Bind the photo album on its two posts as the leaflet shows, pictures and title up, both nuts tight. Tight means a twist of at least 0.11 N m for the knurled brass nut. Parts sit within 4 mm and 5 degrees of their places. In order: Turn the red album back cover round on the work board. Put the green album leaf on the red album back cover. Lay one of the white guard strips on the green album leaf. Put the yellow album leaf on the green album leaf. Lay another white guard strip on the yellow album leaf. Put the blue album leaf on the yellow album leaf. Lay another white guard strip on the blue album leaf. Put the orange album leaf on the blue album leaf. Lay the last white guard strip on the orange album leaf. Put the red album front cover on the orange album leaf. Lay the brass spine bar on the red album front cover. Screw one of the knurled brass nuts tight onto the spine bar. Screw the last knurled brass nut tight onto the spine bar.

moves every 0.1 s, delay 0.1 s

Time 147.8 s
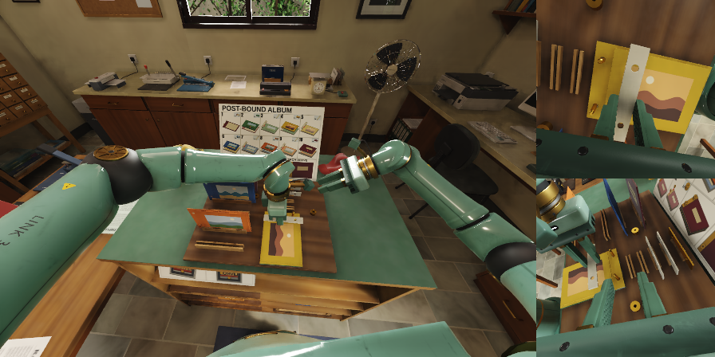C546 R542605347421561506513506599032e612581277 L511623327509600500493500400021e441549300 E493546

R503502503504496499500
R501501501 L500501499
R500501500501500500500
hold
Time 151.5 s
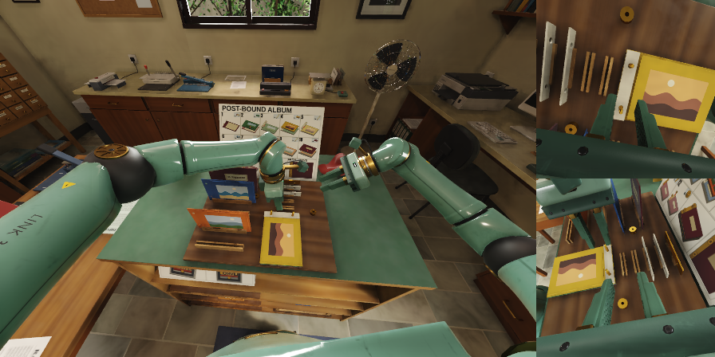C546 R543606348421561506508500600032e612581278 L511613338522598499492501400026e436546300 E493546

R481501501 L487458499499500485500
R466501502 L477467498498500487500
R456501503e476511515 L466476498498500489500
R451500504 L458482497499500490500
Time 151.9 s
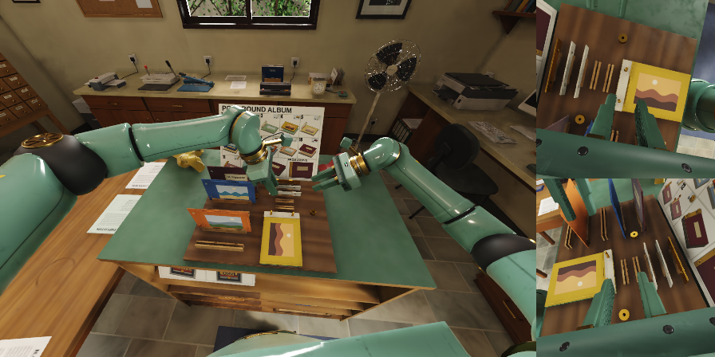C546 R533606349421561506508500600032e605584282 L503596338541591497492501400026e417543297 E493546

R449500503 L455485496499500490500
R449500503 L454486496499501491500
R450500504 L455487495499501491500
R451501504 L456487496499500491500
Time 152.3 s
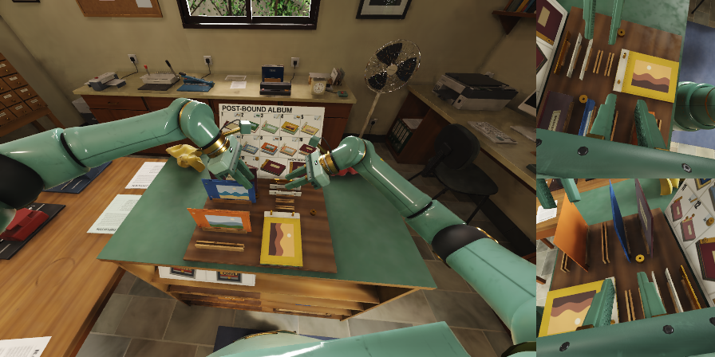C546 R511606351421561506508500600032e592587290 L484589336553585497492501400026e398544288 E493546

R458501503e469503513 L463489497499500493500
R471501502e477502508 L474493497499500495500
R485501501 L487497498499500497500
R495501500 L496500499
